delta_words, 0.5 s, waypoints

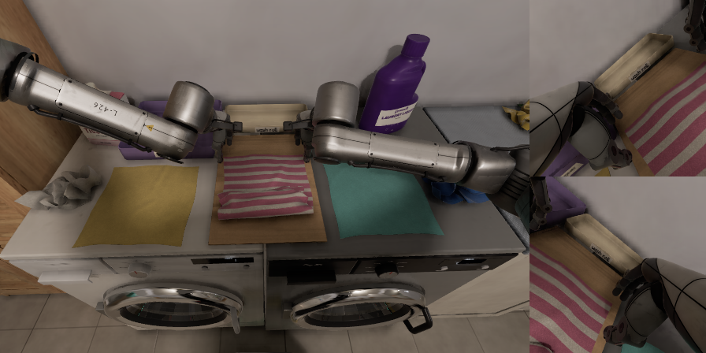R 105 475 512, 0 100 0, -9 0 100, 51, tips 13 17 134, 25 84 136, 7 84 135, -11 85 131. L -112 478 513, -1 100 0, -10 0 -99, 52, tips 13 -17 134, 25 -85 135, 6 -85 135, -11 -86 131. Base. Head 0 49. Camera 552, 0 75 66, 100 0 0

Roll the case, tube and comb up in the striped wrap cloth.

R left 10 down 51 away 6 cw 2 open 1t500500500i500500500m500500500r500500500 L right 20 down 48 near 4 tipaway 0t500500499i500500500m500501500r500500500 B500500500
